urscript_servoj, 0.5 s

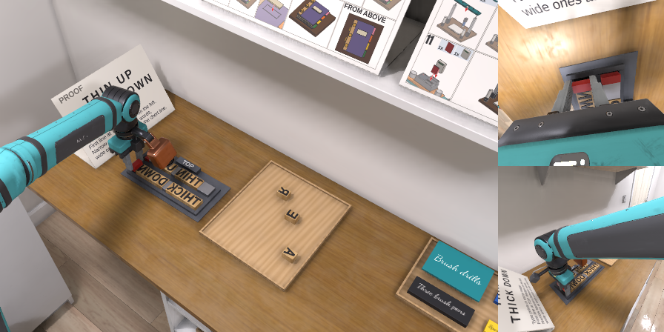R joints -8 4 103 0 72 101, 686 84 42, 0 0 -100, 100 -7 0, 33. Base. Camera 13 -717 1137, 57 34 -75, 52 -85 1
servoj([-0.1334, 0.0765, 1.7974, 0.0017, 1.2613, 1.7696])
rq_move(179)
set_base([0.000, 0.000, 0.0000])

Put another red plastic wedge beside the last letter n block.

servoj([-0.1313, 0.0773, 1.7981, 0.0015, 1.2600, 1.7672])
rq_move(254)
